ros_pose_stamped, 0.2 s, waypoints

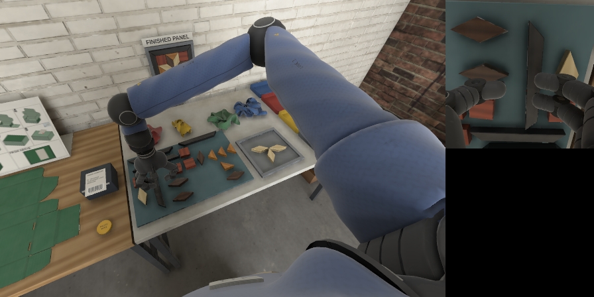R 605 87 872, 0 -1 -100, -8 100 -1, 35, tips 0 -29 158, 15 28 161, -15 28 161. Camera 133 -28 1537, 63 -21 -74, -31 -95 0
pose: {position: {x: 0.6047, y: 0.0874, z: 0.8725}, orientation: {x: 0.040, y: -0.999, z: 0.003, w: 0.002}}
gripper: {position: 0.0350}
thumb: {thumb_x: 0.0000, thumb_y: -0.0295, thumb_z: 0.1585}
index: {index_x: 0.0152, index_y: 0.0279, index_z: 0.1606}
middle: {middle_x: -0.0152, middle_y: 0.0280, middle_z: 0.1606}

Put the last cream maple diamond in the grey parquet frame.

pose: {position: {x: 0.6008, y: 0.1415, z: 0.8682}, orientation: {x: -0.033, y: -0.999, z: -0.001, w: 0.001}}
gripper: {position: 0.0351}
thumb: {thumb_x: 0.0000, thumb_y: -0.0295, thumb_z: 0.1584}
index: {index_x: 0.0152, index_y: 0.0276, index_z: 0.1605}
middle: {middle_x: -0.0152, middle_y: 0.0278, middle_z: 0.1606}
